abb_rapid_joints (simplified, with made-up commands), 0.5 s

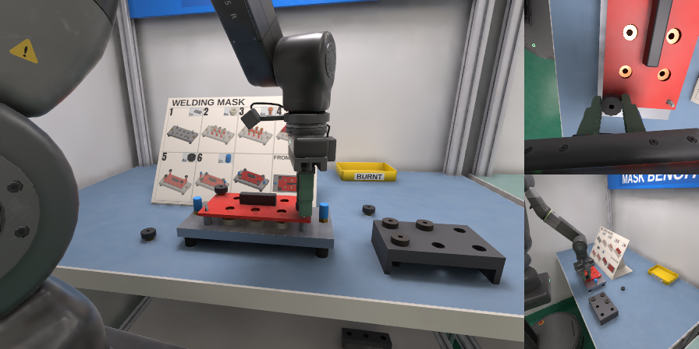R joints 14 31 107 0 42 -120, 416 -157 88, 0 0 -100, 96 27 0, 26. Torso joints 477. Base. Camera -9 -212 265, 92 28 -28, 28 -96 -2
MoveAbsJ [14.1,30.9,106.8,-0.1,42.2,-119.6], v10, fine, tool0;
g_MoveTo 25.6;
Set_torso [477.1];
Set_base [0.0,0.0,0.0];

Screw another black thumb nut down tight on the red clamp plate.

MoveAbsJ [14.1,31.2,107.0,-0.1,41.9,-108.5], v10, fine, tool0;
g_MoveTo 0.0;
Set_base [-0.2,0.2,0.0];
